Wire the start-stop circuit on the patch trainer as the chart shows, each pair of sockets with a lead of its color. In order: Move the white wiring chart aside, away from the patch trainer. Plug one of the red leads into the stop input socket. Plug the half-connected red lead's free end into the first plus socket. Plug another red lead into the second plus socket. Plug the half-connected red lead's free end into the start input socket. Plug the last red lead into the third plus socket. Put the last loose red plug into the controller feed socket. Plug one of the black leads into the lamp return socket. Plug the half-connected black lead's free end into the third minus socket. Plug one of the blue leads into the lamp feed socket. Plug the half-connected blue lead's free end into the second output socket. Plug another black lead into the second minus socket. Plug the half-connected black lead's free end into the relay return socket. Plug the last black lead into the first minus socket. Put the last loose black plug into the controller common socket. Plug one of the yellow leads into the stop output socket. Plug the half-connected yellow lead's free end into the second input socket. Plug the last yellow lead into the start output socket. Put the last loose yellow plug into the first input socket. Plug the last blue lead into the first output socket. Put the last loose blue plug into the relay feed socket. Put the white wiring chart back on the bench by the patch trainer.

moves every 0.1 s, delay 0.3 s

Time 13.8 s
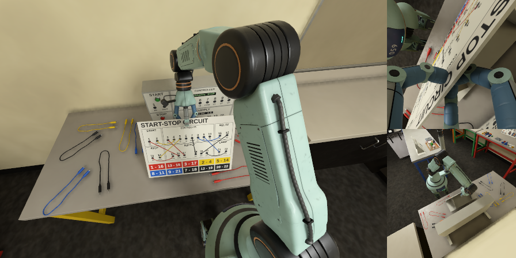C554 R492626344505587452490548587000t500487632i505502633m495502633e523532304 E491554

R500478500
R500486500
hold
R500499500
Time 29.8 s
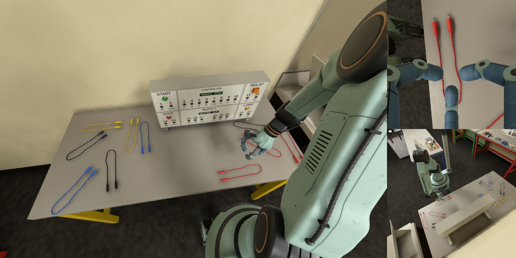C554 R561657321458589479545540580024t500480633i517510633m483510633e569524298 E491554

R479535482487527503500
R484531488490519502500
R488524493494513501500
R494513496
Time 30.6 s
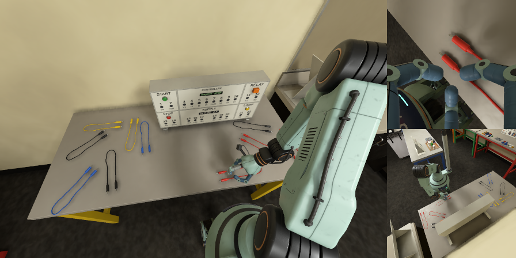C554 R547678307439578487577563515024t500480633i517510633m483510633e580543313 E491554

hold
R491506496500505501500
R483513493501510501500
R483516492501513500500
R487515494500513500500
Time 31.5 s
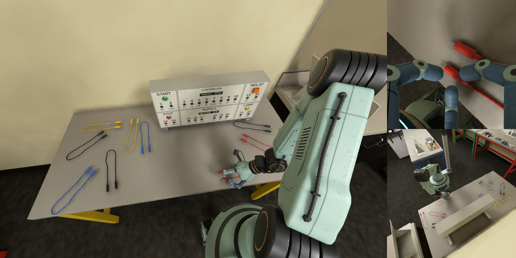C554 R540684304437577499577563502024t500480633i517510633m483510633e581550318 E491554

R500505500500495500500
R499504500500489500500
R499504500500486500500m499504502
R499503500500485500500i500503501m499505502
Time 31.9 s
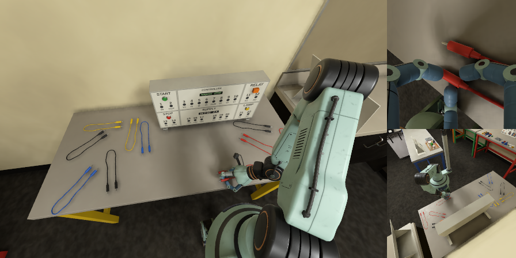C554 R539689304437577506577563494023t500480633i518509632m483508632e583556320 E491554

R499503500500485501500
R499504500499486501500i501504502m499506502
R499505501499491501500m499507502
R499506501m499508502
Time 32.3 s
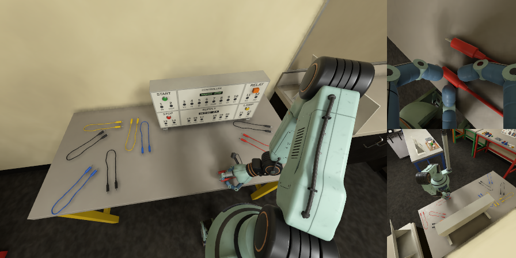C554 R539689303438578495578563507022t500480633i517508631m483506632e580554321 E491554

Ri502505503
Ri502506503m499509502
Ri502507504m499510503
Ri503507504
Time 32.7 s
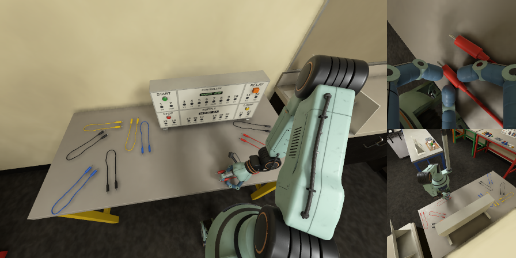C554 R539689303438578487576563517021t500480633i516507631m482505632e578554322 E491554

Rm499511503
R499505502i503508504m499512503
R500503502t500506500i497502503m505506502
Ri497500501m505502501
Ri496498500m505500500
R499504501500499501500t500504500i494498500m506500500
Rt500504500i495499500m506500500
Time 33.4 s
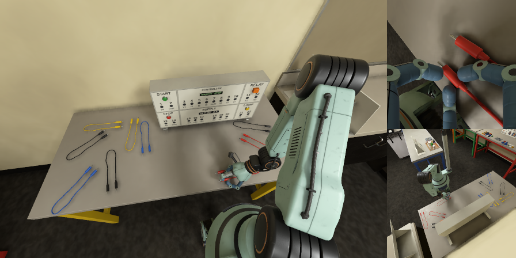C554 R539689303439578487576563516021t500481633i515508633m483507633e578553322 E491554

Rt500504500i495499500
Rt500500499i498501498m502502499
Rt500502498i495499496m505501497
Ri494499496m506500497
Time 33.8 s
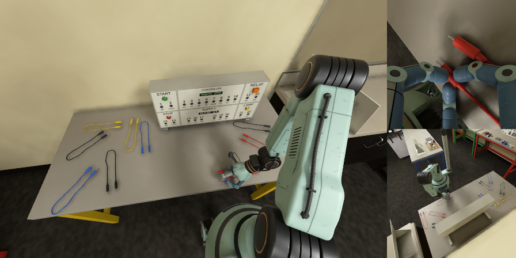C554 R539689303439578487576563517010t500487633i512505633m487504633e578554322 E491554

R499501501t500503498m506500497
R499499501
R499497500
R500494500
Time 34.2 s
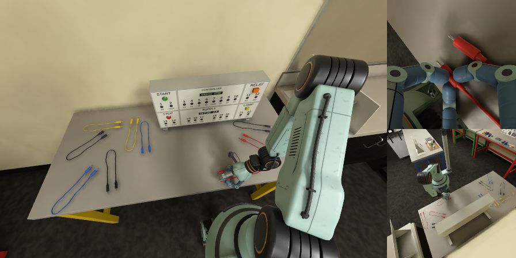C554 R539689303439578487576563517009t500488632i512504633m487504632e578554322 E491554

R500491500
R500489499
R500487499
R500487500
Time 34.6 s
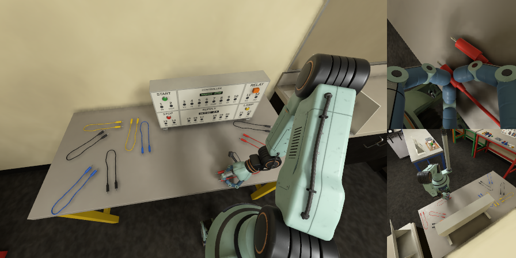C554 R539688303438578487576563517008t500490630i512505633m487504633e577553321 E491554

R500492500
hold
hold
hold
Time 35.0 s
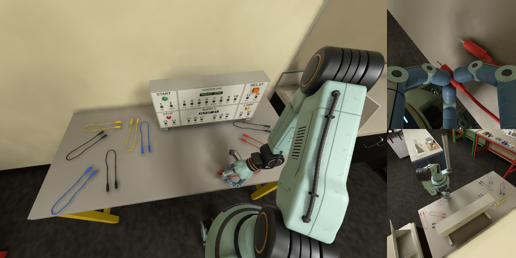C554 R539682303438578487576563517008t500490630i512505633m487504633e576547318 E491554

R499495501502494500500t500501500i492497496m508499496
R498489502506487500500i492497495
R495485504509480500500
R493485505510475500500t500501499m508498495
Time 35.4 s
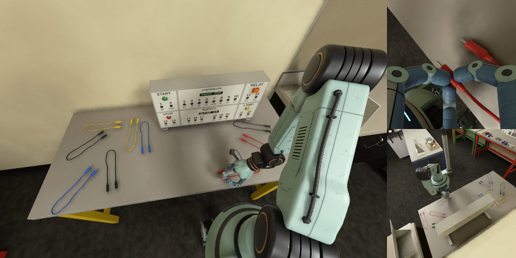C554 R539682303438577486575563518008t500490630i512505633m487504633e576546317 E491554

R490486506511471499500
R488487508511469499500
R486488509511467500500t500501500i491498495
R485490509510467500500
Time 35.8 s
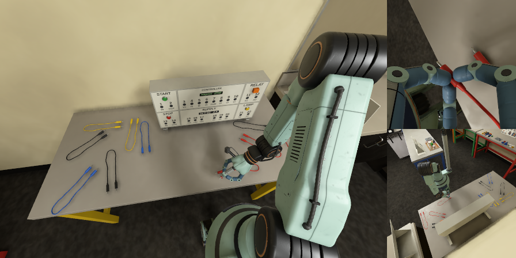C554 R537675305444580478565558549008t500491630i512504633m487504633e569539314 E491554

R485491509510468499500
R484492510510467499500
R483494510509467500500
R483494510509467500500m509499495
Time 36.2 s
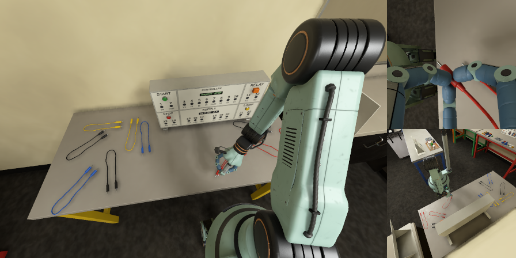C554 R531671309459585467531547583007t500491630i511504633m487504633e555533311 E491554

R482495510508467499500
R481496510508467499500i491498494
R480496511508467499500
R480497511508467498500
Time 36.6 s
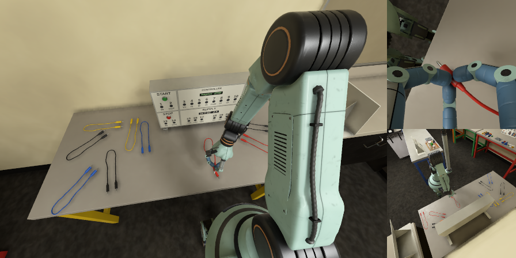C554 R524668313477591464486534593007t500491630i511504633m487504633e543530307 E491554

R480498511508467498500t500500501
R479498512507467498500
R478498513507466498500
R477500512507467497500
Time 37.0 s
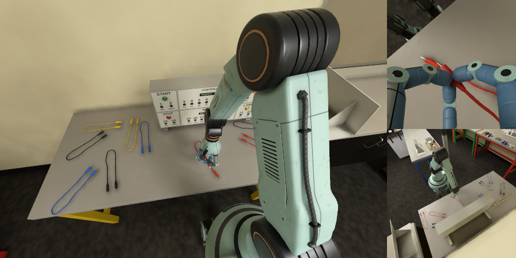C554 R516667318497595468443525579007t500491630i511504633m487504633e532528303 E491554

R476500513507467497500
R476500513507466496500
R477501514507466495500
R476502514506467495500
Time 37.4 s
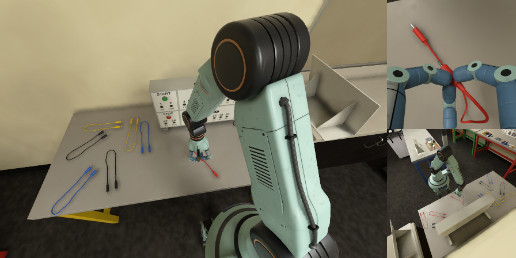C554 R507666324514597481412521543007t500491630i511504633m487504633e522529300 E491554

R474502515506467495500
R474502516507467495500
R474503517507467494500i491499494
R474503518507467493500
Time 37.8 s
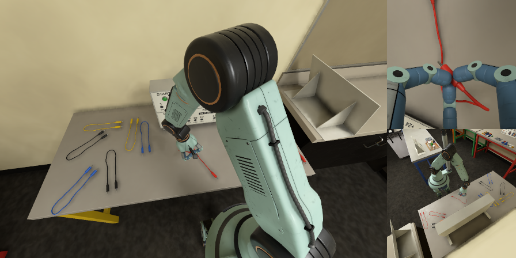C554 R497667331526597500403526497007t500491631i511504633m487504633e512531297 E491554

R474504519507467493500
R473504520507467492500
R473505521507468492500
R472505523508467491500
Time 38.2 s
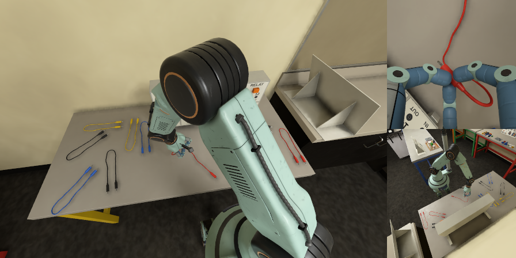C554 R485668339529593524419537454007t500491630i511505633m487504633e503535294 E491554

R473506524508468491500
R472506527508468490500
R474506529509469490500
R476507531509470490500m509499494
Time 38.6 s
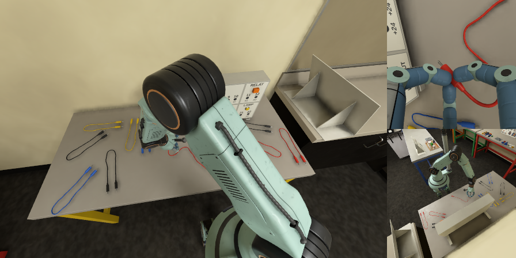C554 R473670349523586546455551427007t500491631i511505633m487504633e496541294 E491554

R480507530508473491500
R486506527507478492500
R491505523506483494500
R495504519505488496500
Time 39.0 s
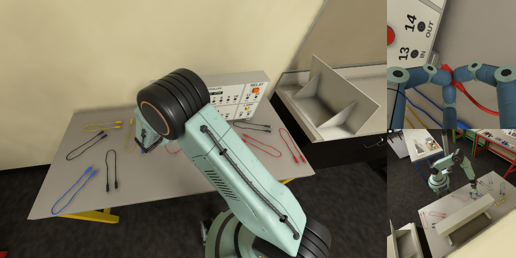C554 R462673362511577563499564423007t500491631i511505633m487504633e491548296 E491554

R499503511503494498500
hold
hold
hold
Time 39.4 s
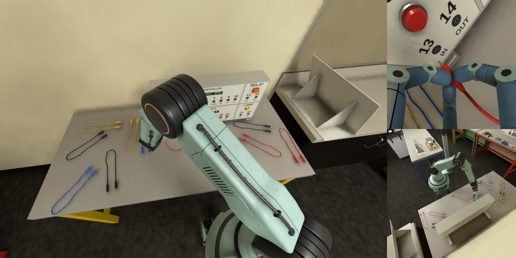C554 R458674371502571570522568430007t500491631i511505633m487504633e490554300 E491554

hold
hold
R504501502501499500500
R507501504501498500500
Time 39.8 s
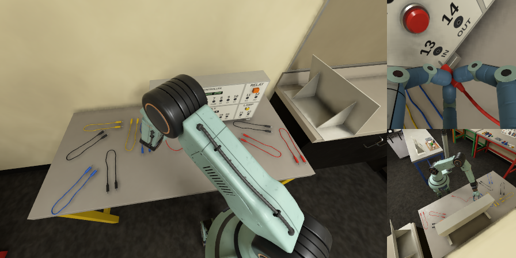C554 R458675372502571571522569431007t500491631i511505633m487504633e490554301 E491554

R506501505501498500500
R503500507
R500501506
R499501505
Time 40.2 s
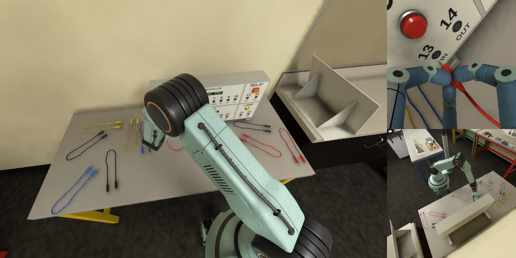C554 R459675373500570571524569432007t500491631i511505633m487504633e491554302 E491554

R499501504
R499500504501500500500
R500500504508499501500
R500500503515498502500
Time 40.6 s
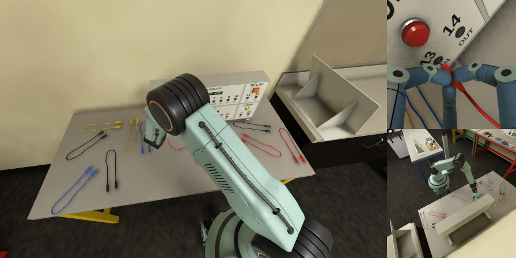C554 R460675375500570572524569432007t500491631i511505633m487504633e492555303 E491554

R499500502518497503500
R498500501518497503500t500501499i492497495m508497495
R499499501512498502500m508497496
hold
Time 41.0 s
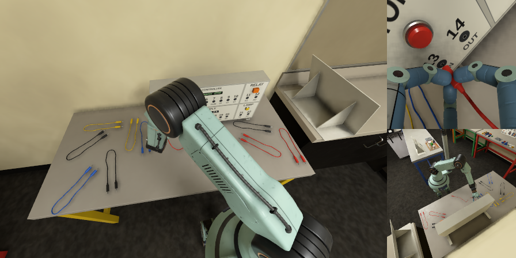C554 R460675377498559581524579443007t500491631i511505633m487505632e490558303 E491554

Rm508498496
hold
Rt500502499i490496494m510497494
R500501502t500506496i485493489m515494490
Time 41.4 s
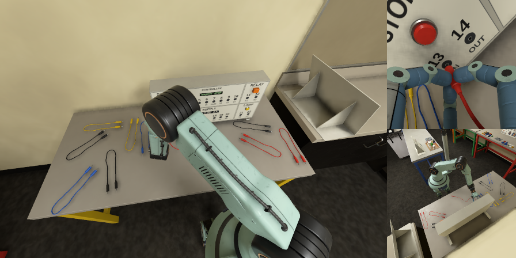C554 R459674377494547588523586455007t500492630i511505632m487505632e487563304 E491554

R501502503t500509493i481491484m519491485
R501501506i481490484
R500500508t500506495i485492488m515493489
R500500505t500502499i495497497m506497497
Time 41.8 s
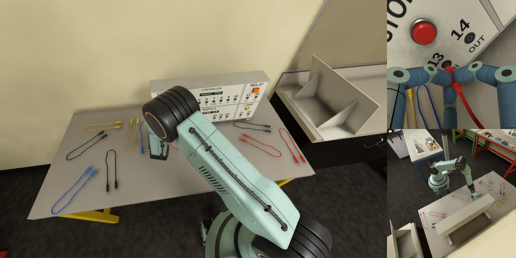C554 R459675377494547588523586455007t500492630i511505632m487505632e487563304 E491554

R500500500t500498502i501500500m499500500
R500500499t500496502i503502500m497501500
R501501498t500495501i504503500m496502500
R502502493
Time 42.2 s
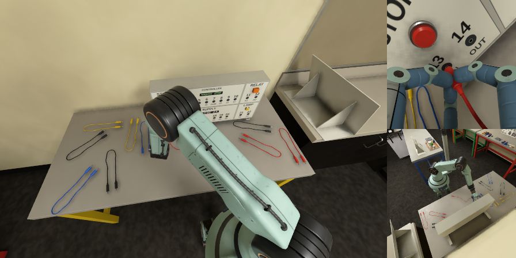C554 R459675378494547588523586455006t500493629i511505633m487506633e487564304 E491554

R502504488t500502502i495499500m505499500
R501504490t500502503i495498500m505499500
R501504495t500502502i495498500m505499500
Rt500498501i495497500m505498500
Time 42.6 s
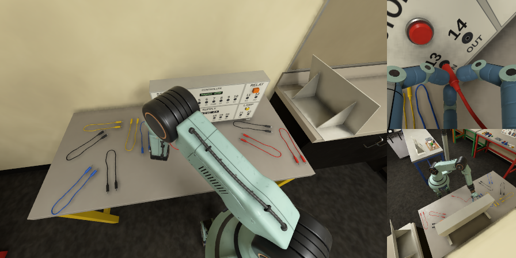C554 R460675376494547588523586455015t500488630i515507633m484507633e487564304 E491554

Ri495498500m505498500
Ri495497500m501500500
R499499502t500504498i496498497m504498497
R499498506t500510494i489494490m512495491
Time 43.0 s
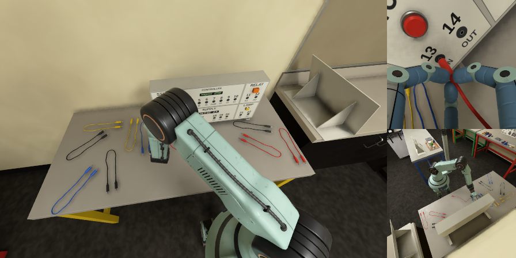C554 R460676374494547588523586455006t500488633i509505633m489505633e486564303 E491554

R498497509t500514490i484491484m518491485
R498497510t500513491i483490484m518491485
R498498511t500513491i482489484m518489484
R498498511
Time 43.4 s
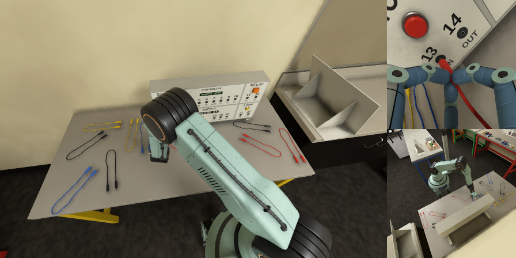C554 R460676374495547588523586455005t500490632i508505633m490506632e486564303 E491554

R498498510t500509494
R498499508
R498500508
R498500506
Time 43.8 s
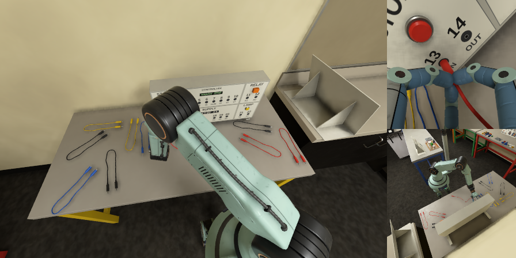C554 R460675376495548588524586455002t500494629i508505632m490506632e487564304 E491554

R499500504
hold
hold
R499499503t500507495i484490486m516490486
